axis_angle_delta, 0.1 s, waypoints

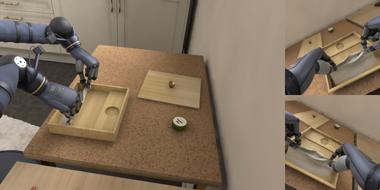R 497 -123 66, 6 26 -96, 97 -25 0, 0, tips 16 40 123, 16 55 124, 7 45 63, -10 42 56, -22 42 52. L 536 18 66, -9 -26 -96, -95 31 0, 0, tips 15 -37 126, 17 -52 126, 6 -45 64, -10 -43 57, -22 -41 51. Base. Camera 619 -695 557, 14 78 -61, 99 -14 5

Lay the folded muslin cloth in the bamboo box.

right position: 0.5 -0.1 -0.4; rotation: 0.29 -0.95 -0.10 0.1; thumb: 0.0 0.3 -0.1; index: 0.1 -0.3 -0.1; middle: 0.0 -0.1 0.2; ring: 0.0 0.0 0.0; little: 0.0 0.0 0.0
left position: 0.5 -0.2 -0.4; rotation: 0.37 0.74 0.56 0.2; thumb: 0.1 -1.4 -0.4; index: 0.2 1.1 -0.4; middle: 0.0 0.1 0.0; ring: 0.0 0.0 -0.1; little: 0.0 0.0 0.0
base: 0.0 0.0 0.0
